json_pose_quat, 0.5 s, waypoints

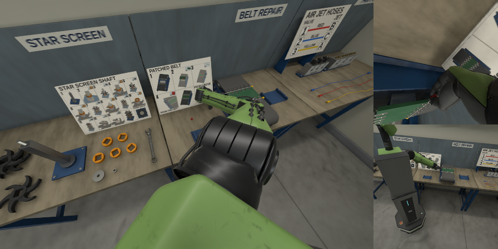R 247 -725 109, -57 -82 -4, 51 -32 -80, 4, tips 15 37 124, 24 54 125, 7 57 125, -10 43 56. Base. Head -56 56. Camera 89 -59 697, 31 -46 -83, -83 -56 0
{"arm": {"position": [0.247, -0.725, 0.109], "rotation": [0.011, 0.421, 0.585, -0.694], "gripper": 0.004, "thumb": [0.015, 0.037, 0.124], "index": [0.024, 0.054, 0.125], "middle": [0.007, 0.057, 0.125], "ring": [-0.010, 0.043, 0.056]}, "base": [0.000, 0.000, 0.000], "head": [-0.978, 0.980]}

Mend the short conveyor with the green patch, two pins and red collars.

{"arm": {"position": [0.245, -0.728, 0.109], "rotation": [0.016, 0.424, 0.581, -0.695], "gripper": 0.000, "thumb": [0.014, 0.051, 0.119], "index": [0.023, 0.050, 0.123], "middle": [0.006, 0.047, 0.119], "ring": [-0.010, 0.042, 0.056]}}
